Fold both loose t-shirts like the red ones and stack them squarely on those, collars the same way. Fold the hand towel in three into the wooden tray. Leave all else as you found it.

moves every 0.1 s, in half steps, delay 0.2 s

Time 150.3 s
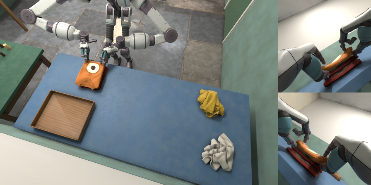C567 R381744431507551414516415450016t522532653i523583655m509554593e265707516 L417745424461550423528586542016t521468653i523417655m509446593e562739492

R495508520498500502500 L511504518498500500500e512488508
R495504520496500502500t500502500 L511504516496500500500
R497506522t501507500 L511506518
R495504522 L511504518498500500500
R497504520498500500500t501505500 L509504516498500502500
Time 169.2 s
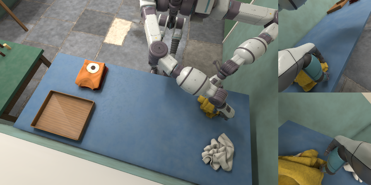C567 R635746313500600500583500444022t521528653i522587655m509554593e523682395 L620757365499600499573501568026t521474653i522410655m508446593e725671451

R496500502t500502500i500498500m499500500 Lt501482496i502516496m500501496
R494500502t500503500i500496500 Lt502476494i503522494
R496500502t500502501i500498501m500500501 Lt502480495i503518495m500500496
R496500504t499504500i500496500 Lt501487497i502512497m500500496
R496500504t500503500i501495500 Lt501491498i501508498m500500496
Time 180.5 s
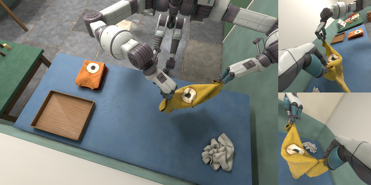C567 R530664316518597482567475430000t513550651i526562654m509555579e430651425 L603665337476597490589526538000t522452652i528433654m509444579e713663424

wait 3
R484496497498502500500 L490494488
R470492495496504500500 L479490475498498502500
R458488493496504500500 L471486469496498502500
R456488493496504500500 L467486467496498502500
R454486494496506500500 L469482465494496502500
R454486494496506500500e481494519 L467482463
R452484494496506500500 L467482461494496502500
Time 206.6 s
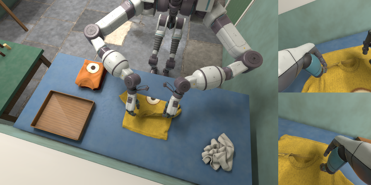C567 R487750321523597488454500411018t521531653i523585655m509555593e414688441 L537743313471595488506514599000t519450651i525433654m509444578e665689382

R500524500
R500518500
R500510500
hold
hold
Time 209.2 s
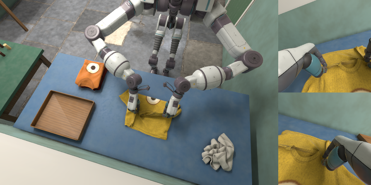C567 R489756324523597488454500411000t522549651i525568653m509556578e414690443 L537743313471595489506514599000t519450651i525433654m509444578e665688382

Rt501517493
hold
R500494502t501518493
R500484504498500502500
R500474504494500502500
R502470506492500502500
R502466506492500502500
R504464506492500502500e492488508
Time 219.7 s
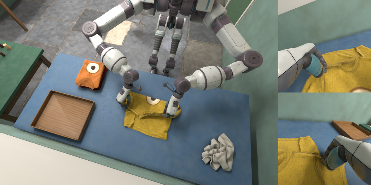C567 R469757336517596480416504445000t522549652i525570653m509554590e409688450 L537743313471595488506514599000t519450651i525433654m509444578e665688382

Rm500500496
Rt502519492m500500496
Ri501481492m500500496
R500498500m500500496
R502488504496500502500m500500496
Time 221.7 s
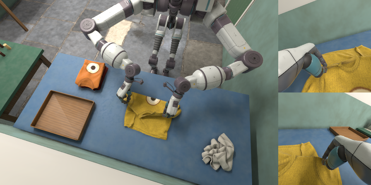C567 R470745339515594470418494443000t521551651i525569653m509555579e404685456 L537742314470595488507515599000t519450651i525433654m509444578e667688383

R503464522488478502500e474482545 L507460530496508508500e533484517
R501462520486480504500 L507458528496508508500e533482517
R501460518486478504500 L507454522494508508500e531484517
R502460514486478502500 L505452520494510508500e529486517
R500454508488478500500 L504450512494510508500e526484515
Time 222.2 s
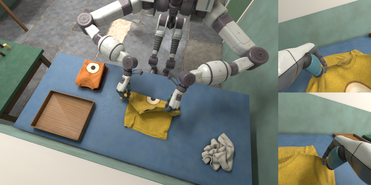C567 R471735344517591462430484431000t521551651i525569653m509555579e399681467 L539731321463592485513521597000t519450651i525433654m509444578e675685387

R498450502488480500500 L502448504494508508500e524484513
R498448498488482498500t503519493 L502446500496508508500e518484511
R498448498488482496500 L502444500496508508500e514480508
R496442496488482496500 L502440498494508508500
R494440494488480496500 L500438500494508508500
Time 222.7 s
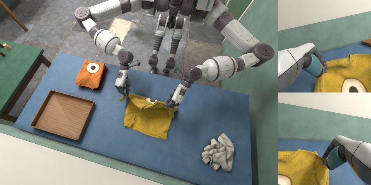C567 R472723345524587456443476421000t521551651i525569653m509555579e395677476 L540717323456588483519527595000t519450651i525434654m509444578e681680390

R494436492488480496500 L502436498494506508500
R494438492488480496500 L502436500494508508500
R494438490488482496500e493480526 L502436500494508508500e514476508
R494438488488482496500e493478522 L502436500494508508500i503520491
R494438488488484496500e495478516 L502436498494506506500
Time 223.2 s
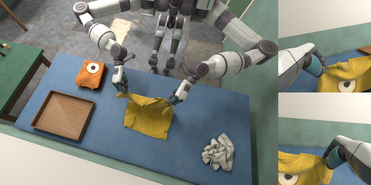C567 R471707344534581453456469415000t521551652i525569653m509555579e392673484 L540701323449584482523534591000t519450651i525434654m509444578e684676392

R494440488490488496500 L500440496496504506500
R493438484492492498500 L498438492496502504500
R493436480494492498500 L496436488496502504500
R495438478494492500500 L497436482496502502500e492472494
R493440474494494500500 L495438476496500504500e488472492
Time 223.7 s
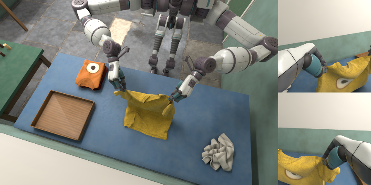C567 R470691340542576451465463414000t521551652i525569653m509555579e392668485 L540685322445581480525539589000t519450651i525434654m509444578e685671392

R491440472492494500500 L493438472496500504500e484472489
R489440472492494498500 L491440470496500502500
R489442470492492498500 L489438466494500502500
R491444468494492500500 L489440466
R489444466494494500500e507474480 L491444462496500504500
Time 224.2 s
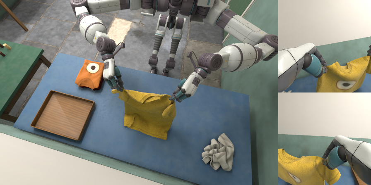C567 R468676333545573449470459414000t521551652i525569653m509555579e393664481 L538669315443579478525542587000t519450651i525434654m509444578e681664389

R489446466492494500500 L491444462496500504500
R489448468492494500500 L491450462494500504500
R489454468494494500500 L489452464
R489456464494496498500 L489454464496500502500e476478487
R489460462496500500500 L489454462496500502500e476476487
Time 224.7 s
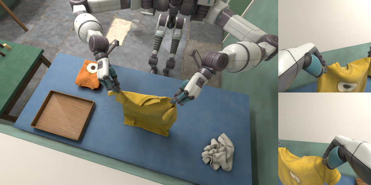C567 R466662325549570448476454415000t521551652i525569653m509555579e395658476 L535655306441577475524546585000t519450651i525434654m509444578e675660386

R487462462496502500500 L489460460496500502500
R489464460496500502500e515484468 L489466458496500502500e484496493
R487462456e515480470 L489462458e471486483
R487466456496500500500e517482467 L489466456496498500500e469484483
R485468457496502500500 L487466456496498502500e466484485
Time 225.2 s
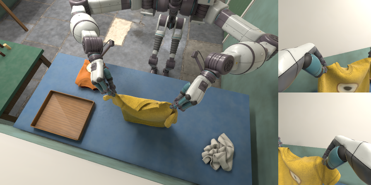C567 R463652315549569447477451416000t521551652i525569653m509555579e399654468 L532644296440575474524549584000t519450651i525434654m509444578e668655382

R487470458 L487470456496498502500e468484487
R487470458496502502500 L487470456496500502500
R489474458 L489472458496500500500
R487474460 L489472458
R489476462498500500500 L489472462496498502500
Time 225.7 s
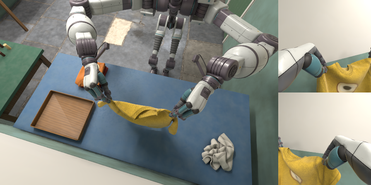C567 R460644303549568445477449417000t521551652i525569653m509555579e403651459 L529636284440574472524551583000t519450651i525434654m509444578e659651378

R489474466496500500500 L489474464496498502500
R491476468 L491476468
R493484480 L495482480
hold
R498498500498502502500
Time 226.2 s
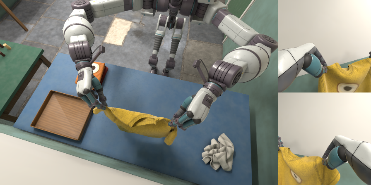C567 R457638294549567444477448418000t521551652i525569653m509555579e408650452 L526630275439574470523552582000t519450651i525434654m509444578e651649376

hold
L500500500498500500500
hold
hold
hold
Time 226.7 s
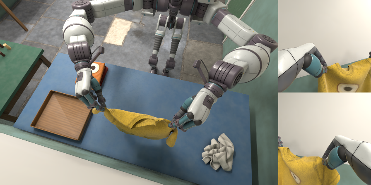C567 R457637294548567443477447418000t521551652i525569653m509555579e407650452 L527629275439573469523553582000t519450651i525434654m509444578e651649376

hold
hold
hold
hold
hold
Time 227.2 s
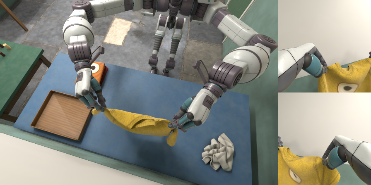C567 R457637294548567443477447418000t521551652i525569653m509555579e407650452 L527629275439573469523553582000t519450651i525434654m509444578e651649376

hold
hold
hold
hold
hold
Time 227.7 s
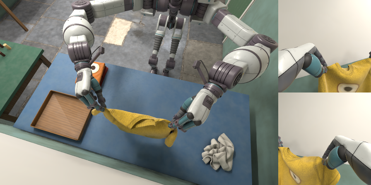C567 R457637294548567443477447418000t521551652i525569653m509555579e407650452 L527630275439573469523553582000t519450651i525434654m509444578e651649376

hold
hold
hold
hold
hold
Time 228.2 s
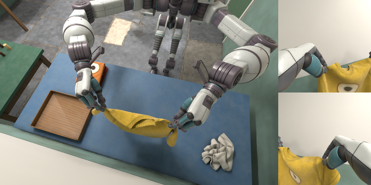C567 R457637294548567443477447418000t521551652i525569653m509555579e407650452 L527630275439573469523553582000t519450651i525434654m509444578e651649376

hold
hold
hold
hold
hold
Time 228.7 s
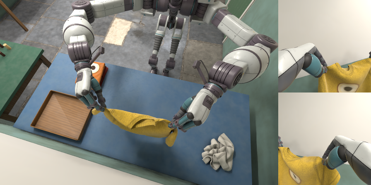C567 R457637294548567443477447418000t521551652i525569653m509555579e407650452 L527630275439573469523553582000t519450651i525434654m509444578e651649376

hold
hold
hold
hold
hold
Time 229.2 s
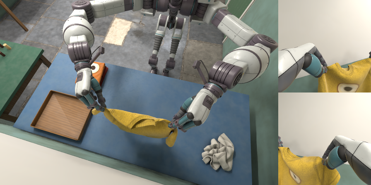C567 R457637294548567443477447418000t521551652i525569653m509555579e407650452 L527630275439573469523553582000t519450651i525434654m509444578e651649376

hold
R506502490e506490492 L506502490
R515504478 L515504478
R521506467 L521506467
R523510463 L523508463
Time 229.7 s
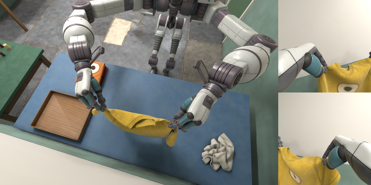C567 R457637293548567443477447419000t521551652i525569653m509555579e409649450 L527630273439573469523553582000t519450651i525434654m509444578e651649376

R521508463 L523508461
R521506463 L521506465e494500498
R519506465 L521506467
R519510467 L519508467
R511514470 L515516468
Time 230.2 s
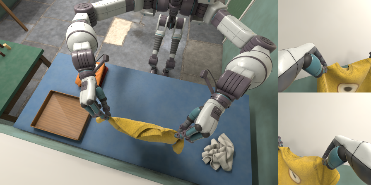C567 R463639283548567443477447418000t521551652i525569653m509555579e415650441 L533632264439573470523553582000t519450651i525434654m509444578e649650375

R507522472 L507522472
R501536476e511512484 L503534476
R503546480e506518488 L501542480
R498546486e502518494 L500546486
R496538492e500516496 L496540492
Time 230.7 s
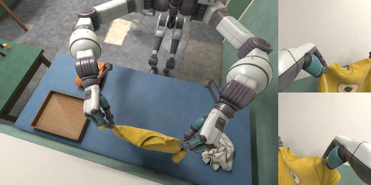C567 R466646276548567443477447418000t521551652i525569653m509555579e418653436 L535637257439573469523553582000t519450651i525434654m509444578e647654373

R482532501e492514508 L484532499
R468522509 L470522507
R455518515 L455520515
R449516514 L449516516
R453518514 L451516514e482498495
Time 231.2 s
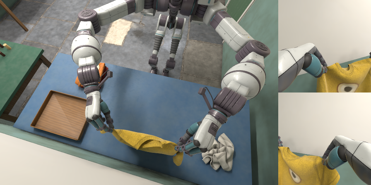C567 R461654276548567443477447419000t521551652i525569653m509555579e416657438 L532646256439573469523553582000t519450651i525434654m509444578e646658373

R459516515 L459516515
R467516517 L465514519
R469514521 L467514521
R467512523 L469514521
R469512521e483506521 L469512521
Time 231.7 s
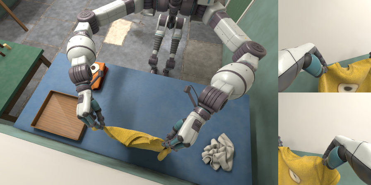C567 R451658280548567443477447418000t521551652i525569653m509555579e412662443 L521650260439573469523553582000t519450651i525434654m509444578e642658371

R471514519 L473512519
R477510517 L477510517
R488506510 L488506512
L496502504
R500500500
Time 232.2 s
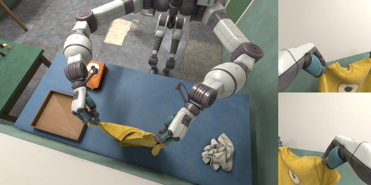C567 R444661285548567443477447419000t521551652i525569653m509555579e408664448 L514653265439573469523553582000t519450651i525434654m509444578e640660371

hold
hold
hold
hold
hold
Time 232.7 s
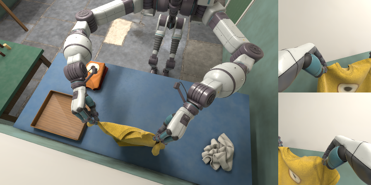C567 R444661285548567443477447418000t521551652i525569653m509555579e408664448 L514653265439573469523553582000t519450651i525434654m509444578e640660371

hold
hold
hold
hold
hold
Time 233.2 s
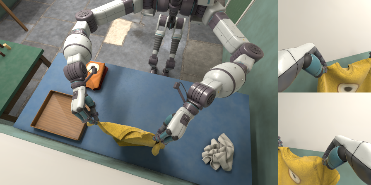C567 R444661285548567443477447418000t521551652i525569653m509555579e408664448 L514653265439573469523553582000t519450651i525434654m509444578e640660371

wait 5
R501504518 L501504518e512496502
R501506534 L501506538e526500507
R500506548 L502506552e534506509
R502506552 L500506556e532510509
R502510554 L502512554e532510509
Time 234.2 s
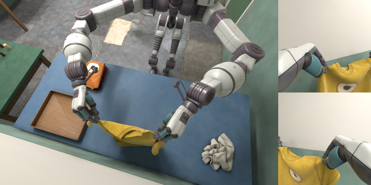C567 R444662289548567443477447419000t521551652i525569653m509555579e405663453 L514654270439573469523553582000t519450651i525434654m509444578e645660372

R504512552 L504514556
R506516552 L508518556
R508516552e478498547 L508516556
R510522554 L510524556
R512526554 L512530556
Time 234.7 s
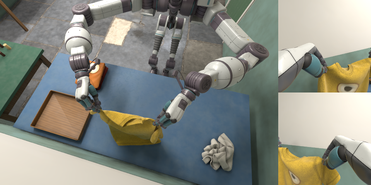C567 R445665302548567442477447419000t521551652i525569653m509555579e398663466 L515657284440573469522553581000t519450651i525434654m509444578e653664375

R512536552 L512538556
R512538550 L512540554e536520515
R512540550 L512542556
R512542552 L514544557502502500500
R514542553e486512546 L512542556
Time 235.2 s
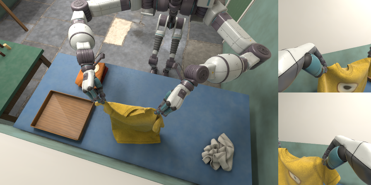C567 R447673316548567443477447419000t521551652i525569653m509555579e394667478 L518666298440573468522554581000t519450651i525434654m509444578e662670378

R514542553e489514544 L512542554500502502500
R514540551500498500500 L514542555
R512542548498498498500 L514542553500502502500e535528521
R514542549 L512542550500502504500e533526521
R512542548498498498500 L512544550498504504500
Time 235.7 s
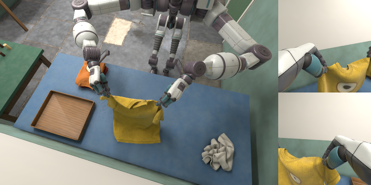C567 R451684329548567443477446419000t521551652i525569653m509555579e391673490 L521677313438572469522554581000t519450651i525434654m509444578e670678383

R514540547496498500500 L512544550
R513540542 L514542547500502502500
R515540543498498500500 L513542544500502504500
R513538540498498498500 L515540543
R513536538498498498500 L513538542498502504500e523522521
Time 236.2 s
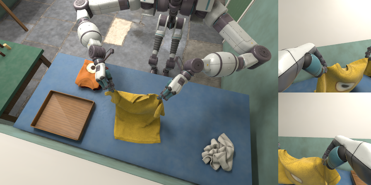C567 R454694340548565441477444420000t521551652i525569653m509555579e390680500 L525687325436570469522556580000t519450651i525434654m509444578e678687389

R511534536 L511534540e525520521
R511532536498498500500 L511534538500502502500
R509528532 L509528532500502502500
R505520520 L505520520
Rt503519492 L502508508
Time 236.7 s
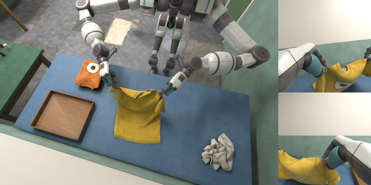C567 R457702350550563440478443421000t521551652i525569653m509555579e390685509 L528697335434568469522557579000t519450651i525434653m509444578e683693394

hold
hold
hold
hold
hold
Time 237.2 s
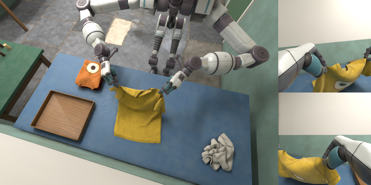C567 R457704352550563441478443421000t521551651i525569653m509555579e390685509 L528698337433568469522557579000t519450651i525434653m509444578e683693394

hold
hold
hold
hold
hold
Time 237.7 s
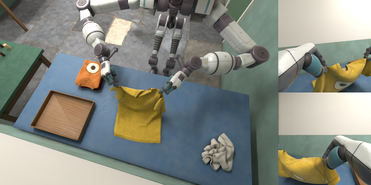C567 R457704352550563441478443421000t521551651i525569653m509555579e390685509 L528698337433568469522557579000t519450651i525434653m509444578e683693394

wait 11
R502500502 L500502502
R504510510 L502512512
R503520518 L505522522
R505528524498500500500 L507528530
R505528526 L507530532498498500500
R505532528500498502500 L507532534e508518512
R505532528 L505534534e508516512
